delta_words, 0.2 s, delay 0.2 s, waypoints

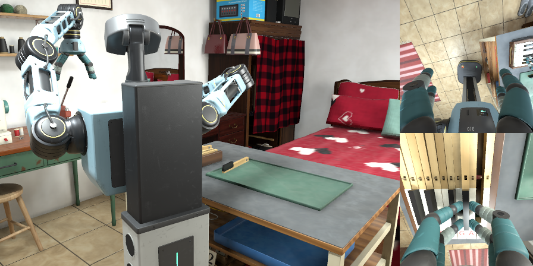R -76 433 1523, 1 100 1, 71 0 -71, 5, tips 19 -11 131, 19 10 131, -19 10 130, -19 -11 131. L -464 91 1314, 0 100 0, 83 0 56, 112, tips 19 66 131, 19 -66 131, -19 -66 131, -19 66 131. Base. Camera 520, 0 23 97, 100 0 0

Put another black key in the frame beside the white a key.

R down 7 tipaway 0 close 5t500510496i500482491m500482490r500519491 L near 1 tipaway 0 B500500501
